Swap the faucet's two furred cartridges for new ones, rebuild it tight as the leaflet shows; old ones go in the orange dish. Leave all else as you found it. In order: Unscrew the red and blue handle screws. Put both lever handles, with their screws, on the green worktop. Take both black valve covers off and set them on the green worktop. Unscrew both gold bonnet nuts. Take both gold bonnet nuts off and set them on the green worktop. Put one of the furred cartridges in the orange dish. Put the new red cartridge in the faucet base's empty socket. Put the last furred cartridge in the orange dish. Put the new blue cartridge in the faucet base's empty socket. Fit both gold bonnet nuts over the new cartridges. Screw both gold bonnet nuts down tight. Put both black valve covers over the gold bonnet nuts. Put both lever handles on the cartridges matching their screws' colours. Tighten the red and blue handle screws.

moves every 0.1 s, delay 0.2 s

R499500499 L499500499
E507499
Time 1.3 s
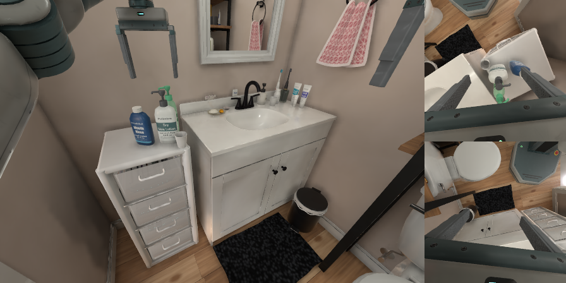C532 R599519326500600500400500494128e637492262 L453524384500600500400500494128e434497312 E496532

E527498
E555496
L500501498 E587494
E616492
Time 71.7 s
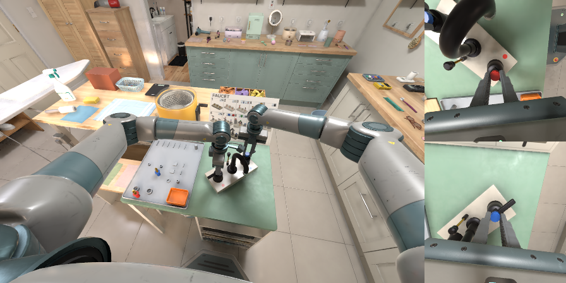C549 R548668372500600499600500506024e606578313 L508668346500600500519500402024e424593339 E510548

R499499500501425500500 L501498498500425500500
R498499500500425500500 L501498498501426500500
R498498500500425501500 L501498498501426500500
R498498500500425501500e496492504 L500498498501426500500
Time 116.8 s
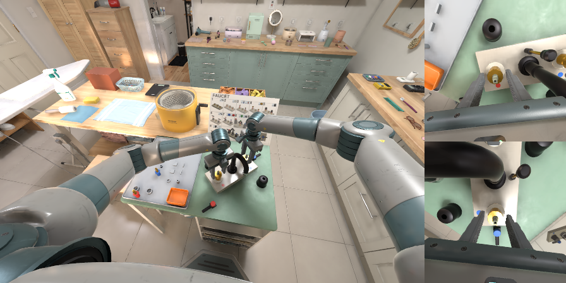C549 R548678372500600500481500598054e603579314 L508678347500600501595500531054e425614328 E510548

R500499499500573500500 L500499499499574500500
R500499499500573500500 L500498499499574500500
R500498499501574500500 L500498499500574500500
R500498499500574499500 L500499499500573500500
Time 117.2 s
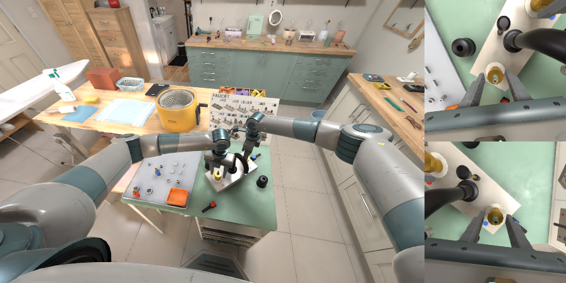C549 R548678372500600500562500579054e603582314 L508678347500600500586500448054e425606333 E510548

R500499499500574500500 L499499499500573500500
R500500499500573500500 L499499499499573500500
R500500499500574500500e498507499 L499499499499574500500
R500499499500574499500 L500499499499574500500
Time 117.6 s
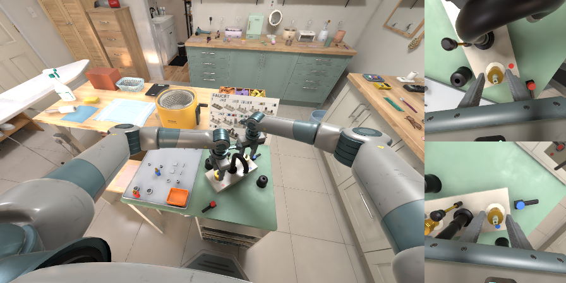C549 R548678372500600500600500505054e604585313 L508678347500600500517500402054e425598337 E510548

R500499499500574499500 L500499499500574500500
R500499499500573500500 L500499499500573500500
R500499499501573500500 L500499498500573500500
R500499498500574500500 L500499499499573500500
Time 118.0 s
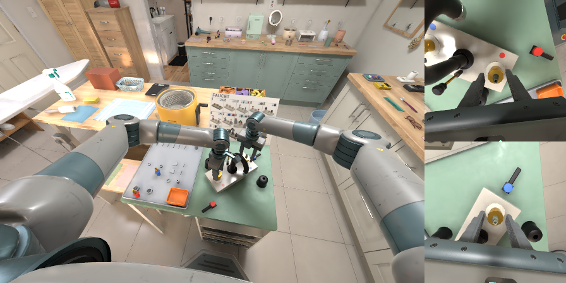C549 R548678372500600499569500428054e604586312 L508678347500600500437500423054e426591340 E510548

R500498499500574500500 L500499499500574500500e507478508
R500499499500571500500 L500499499500574500500
R500499498500553499500 L500499499500574500500
R500499499500531499500 L500498499500572500500
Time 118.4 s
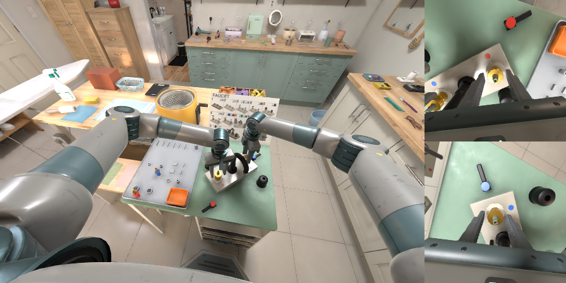C549 R548678372499600500482500402054e604590310 L508678347500600500400500508054e427584343 E510548

L500499499500554501500
R499499499500504500460 L499498499500530500460
R499499499500500500460 L500499498500493500460
R499499498500497500460 L499499499500461500490
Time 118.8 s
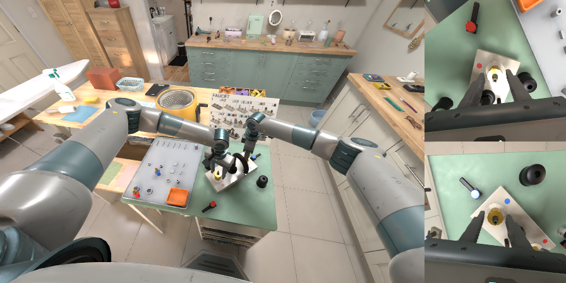C549 R548678372500600500464500407039e604591310 L508678347500600500420500560038e429579344 E510548

R500498499500481500490 L499498499500439500490
R500498499500458500490 L500498499500429500490
R500498499500439500490 L500498499500427500500
R500498499500430500500 L500498499500426500500
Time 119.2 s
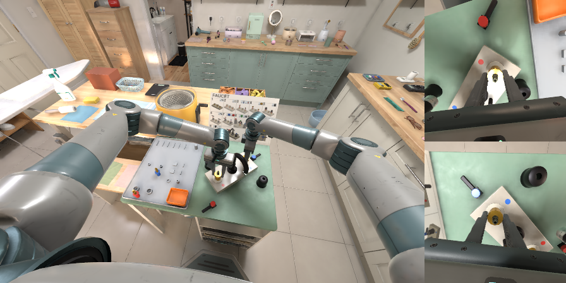C549 R548678372500600500483500402039e604590310 L508678347500600500400500508037e428583343 E510548

R500497499500428500500 L500498499500426500500
R500497499500427500500e498488505 L500498499500426500500
R500497499500426500500 L500497499500426500500
R500497499500426500500 L501497499500427500500
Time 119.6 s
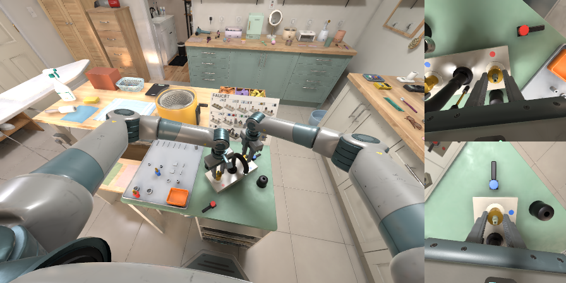C549 R548678372500600500560500420039e604587311 L508678347499600500428500430037e426590341 E510548

R500497499500426500500 L501497499500426500500
R500497499500426500500 L501497499500426500500
R499496499500426500500 L501497499501426500500
R499496499500426500500 L501497500501426500500e500518491
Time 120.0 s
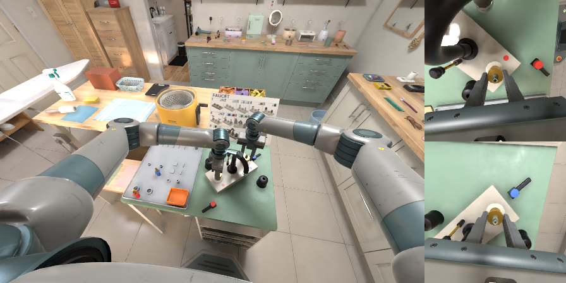C549 R548678372500600500600500493039e604584312 L508678346500600500506500400037e425597337 E510548

R499496499500427500500 L501497500501427500500
R500496499500426500500 L501496500501426500500
R500495499500426500500 L501496500501426500500
R500495499500426500500 L501496501501426500500
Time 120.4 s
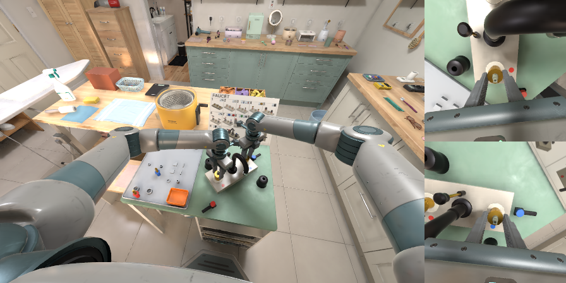C549 R548678372500600500562500578039e604582313 L508678346500600499585500448037e424604334 E510548

R500495499500426500500 L500496501501427500500
R500495499500427500500 L500495501501426500500
R500495499500427500500 L500495501501426500500
R500495499500426500500 L500495500501426500500
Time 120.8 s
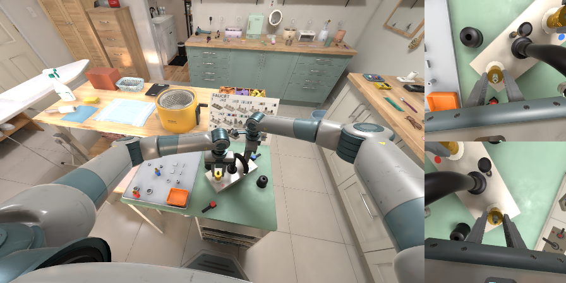C549 R548678372500600500493500600039e603580314 L508678346500600499598500519037e425612329 E510548

R500495499500426500500 L500496500501427501500
R500495499500426500500 L499499499500443501500
R501496498500427500500e496493504 L500499499500465501500
R501499498500441499500 L500499499500485500500
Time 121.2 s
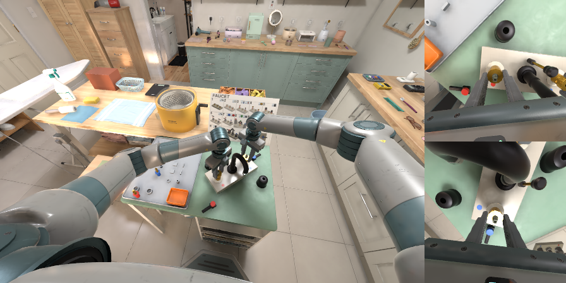C549 R548677372500600500420499560039e603578315 L508677347500600500553500585037e427620324 E510548

R500499498500464499500 L500499499500495500500
hold
hold
R500499499500499500500
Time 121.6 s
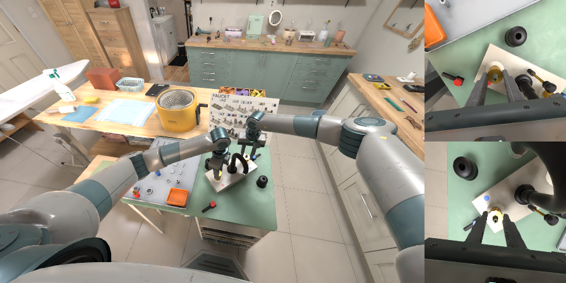C549 R548677372500600500401500512039e603576315 L508677347500600500541500591037e428622322 E510548

hold
hold
R500482498 L500482499
R499466497 L500466500e501485513
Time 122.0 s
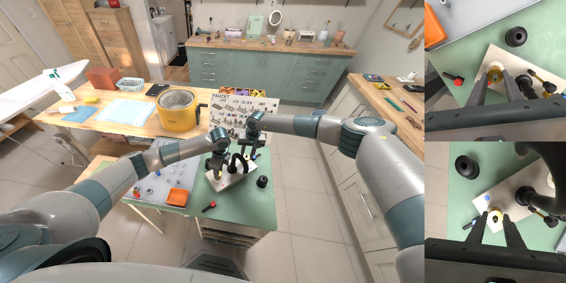C549 R548677372500600500401500511039e603576315 L508677347500600500541500591037e428622323 E510548

R500460498 L500459500e500477518
R501466497500501500500 L499466498500502500500e498474520
R505476497500505500500 L496476494500512500500e492469520
R511484498500510500500 L492485490500525500500e485467519
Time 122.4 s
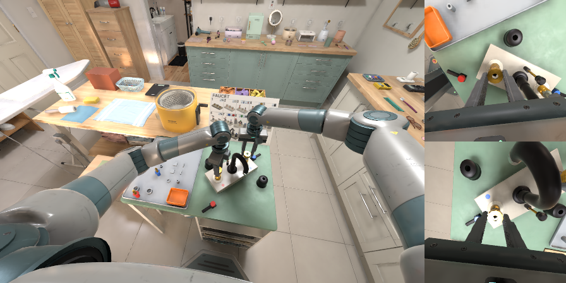C549 R548665372500600501401500512039e606570315 L508665347500600501542499591037e427616327 E510548

R521493497500517500500 L483494481500543500500e476471513
R531502495500522500500 L476502473499556500500
R539510494500525500500 L469510466499564500500
R543517493500526500500 L466515463499567500500
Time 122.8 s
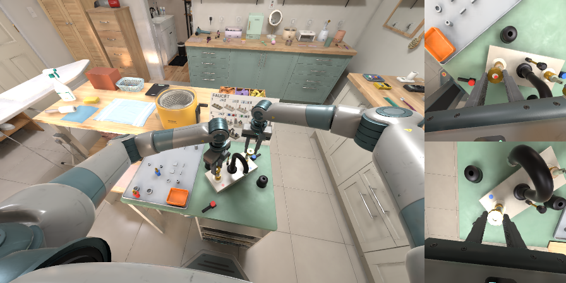C549 R554663371500600501404500528039e611568313 L504663342500600501574499567037e420606332 E510548

R543523493500527500500 L466522464499568500500
R539527494500526500500 L469527467499567500500
R532532495500523500500 L475533472500559500500e476496493
R524533496500518500500 L481534478500547500500
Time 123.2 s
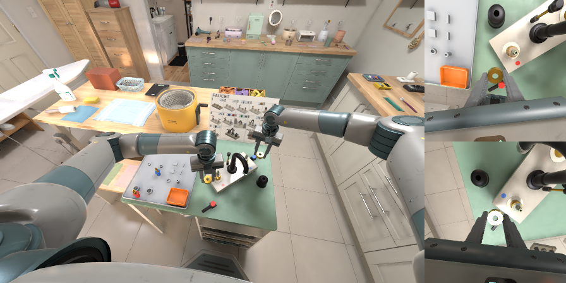C549 R568670369500600500417500555039e619572308 L493670331500600500600500495037e408604330 E510548

R515524498501512500500 L488525486500530500500
hold
R501503499
hold
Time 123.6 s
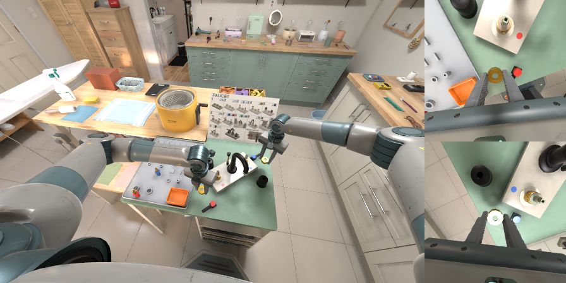C549 R574679369500600500427500569039e621577305 L488679325500600500589500454037e403603328 E510548

hold
L500499499
R500506499 L500507499
R500518499 L500520498
R500530499 L500533498
